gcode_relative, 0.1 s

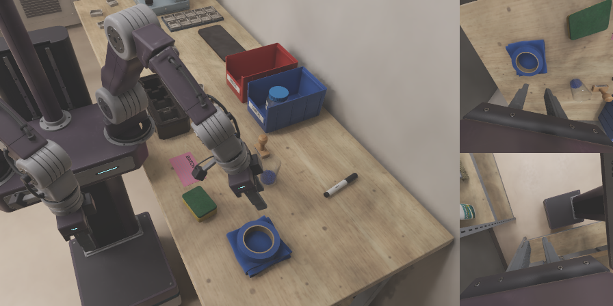R 367 4 153, 0 0 -100, -100 3 0, 30. L 445 405 172, 14 38 -91, -93 36 0, 40. Camera 872 110 893, -60 30 -74, 44 90 1

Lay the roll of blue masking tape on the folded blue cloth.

M2
